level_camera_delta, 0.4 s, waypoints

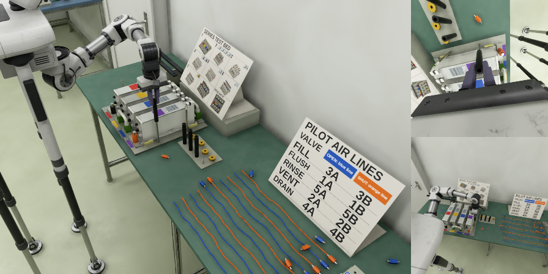R -209 847 1258, 0 100 0, -84 0 -54, 16. Base. Camera 1082, 0 64 77, 100 -1 0

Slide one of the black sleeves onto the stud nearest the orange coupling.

R500577500500500500485 B500500500
